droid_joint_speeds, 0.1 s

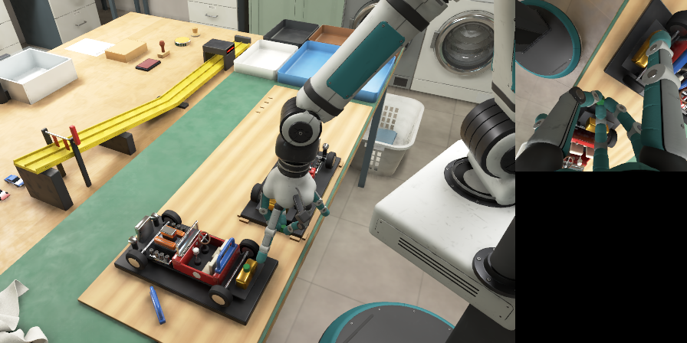R joints -49 10 134 7 32 40, 301 307 102, 0 10 -99, 100 6 1, 8, tips 0 -11 146, 100 -33 140, 8 9 146, -8 10 146, -100 -33 140. Torso joints 687. Base. Camera -86 715 730, 57 -50 -65, -66 -75 0

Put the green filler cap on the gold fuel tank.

[0.47, -0.13, -0.11, -0.14, 0.22, -0.11, 1.00, 0.000, 0.000, 0.000, 0.000, 0.000, 0.000, 0.000, 0.000, 0.000, 0.000, 0.000, 0.000, 0.000, 0.000, 0.000, 0.000, 0.000, 0.000, 0.00]
